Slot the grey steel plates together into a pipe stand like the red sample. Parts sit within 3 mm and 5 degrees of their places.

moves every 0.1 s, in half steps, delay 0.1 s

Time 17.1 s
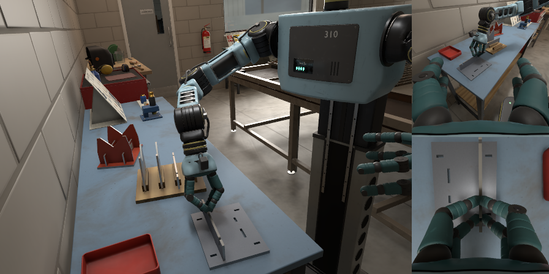C523 R490605388511591459404500472000t519494627i519505627m481508630r481493630e486550487 L564560353417524549551502586112t519566631i519434631m481434631r481566631e663564378

R499502503t500495502i500505503
hold
Rt500505498i500494497m500488495r500512495
Rt500517491i500477486m500473484r500526484
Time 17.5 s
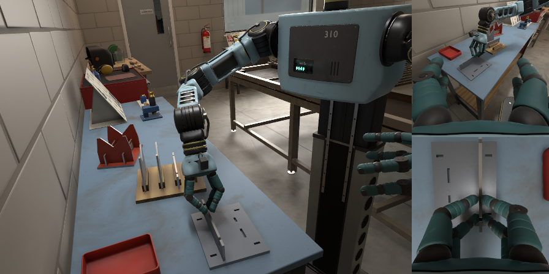C523 R490605388511591459404500472003t519489630i519509630m481509631r481492631e486550487 L564560353417524549551502586112t519566631i519434631m481434631r481566631e663564378

Rt500525485i500466474m500463472r500537472
Rt500520487i500471478m500464473r500535473
Rt500513492i500479486m500471481r500528481
Rt500507496i500488492m500479488r500520488
Rt500501500i500497498m500488494r500511494
Rt500495502i500506502m500497499r500503499
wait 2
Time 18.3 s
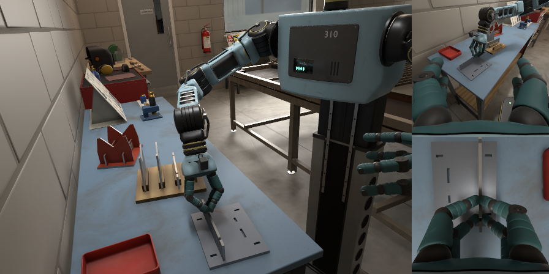C523 R490606388511591459404500472000t519492628i519506627m481508630r481492630e486550487 L564560353417524549551502586112t519566631i519434631m481434631r481566631e663564378

Rt500508496i500488494m500482491r500518491
Rt500514494i500481490m500477487r500523487
R501498502t500508497i500489495m500485492r500515492
Rt500495502i500505502m500499498r500501498
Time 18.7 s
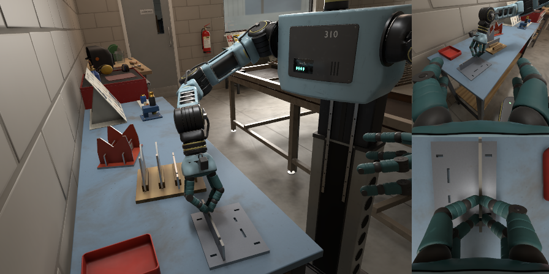C523 R490606388511591459404500472000t519493627i519505627m481508631r481493630e486550487 L564560353417524549551502586112t519566631i519434631m481434631r481566631e663564378

Rt500487503i500514504m500507500r500492500
R499492503i500514504m500508501r500491501
R500472504i500510503m500508501r500491501
R500448504500502500500t500498501m500504501r500496501
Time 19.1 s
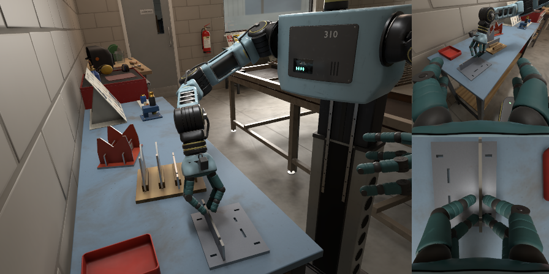C523 R490605388512591459404500472014t519484630i519514630m481512630r481488630e486550487 L564560353417525549551502586112t519566631i519434631m481434631r481566631e663564378

R498424508500512500500i500501500
R494414516500524500500t500502500i500499500r500501500
R492422524502536499500
R491436530503542498500
